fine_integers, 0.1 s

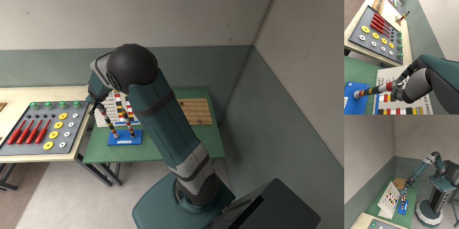R 642 125 1030, 7 -16 -98, 91 42 0, 14, tips 15 26 124, 15 66 126, 7 45 63. Base. Head -36 52. Camera 1 129 1645, 50 -36 -78, -58 -81 0
64211,12534,102988,16111,25196,-1452,1445,1456,2609,12401,1482,6616,12555,686,4491,6283,0,0,0,-6208,9018

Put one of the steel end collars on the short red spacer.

64617,11395,102977,16334,25061,-1473,2471,1456,1709,12401,1482,7616,12555,686,4391,6583,10,4,4,-6204,9018
